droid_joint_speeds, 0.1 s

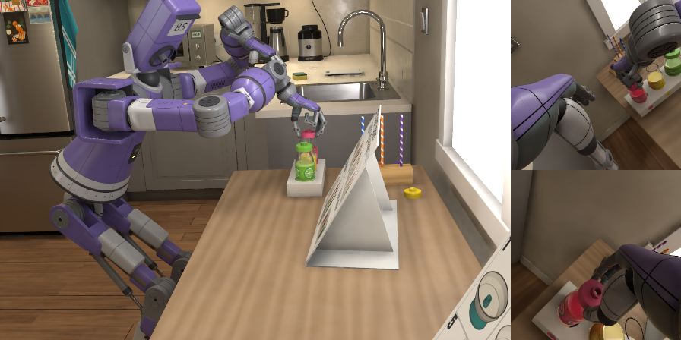R joints 120 8 -73 85 -126 83 -127, 593 103 137, 1 0 -100, 94 34 2, 37, tips 14 20 124, 23 73 125, 6 71 125, -10 43 56. L joints 127 55 -43 125 84 -115 61, 432 209 296, 0 0 -100, -100 0 0, 96, tips 15 12 123, 21 -106 124, 4 -106 125, -13 -107 122. Torso joints 304. Base. Camera 954 -1632 548, -29 92 -28, 96 28 -6

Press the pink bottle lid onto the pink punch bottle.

[0.00, 0.00, 0.00, 0.00, 0.00, 0.00, 0.00, 0.77, 0.000, 0.000, 0.000, 0.000, 0.000, 0.000, 0.000, 0.000, 0.000, 0.000, 0.000, 0.000, 0.00, 0.00, 0.00, 0.00, 0.00, 0.00, 0.00, 0.00, 0.000, 0.000, 0.000, 0.000, 0.000, 0.000, 0.000, 0.000, 0.000, 0.000, 0.000, 0.000, 0.000, 0.000, 0.000, 0.00]
